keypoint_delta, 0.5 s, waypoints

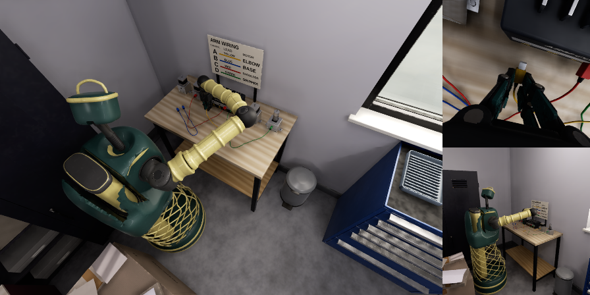R -190 1139 1134, 0 100 0, 83 0 -55, 17. Base. Camera 1201, -7 83 55, 100 8 0

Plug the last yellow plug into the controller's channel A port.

R506501511516501489488501508 B500500500
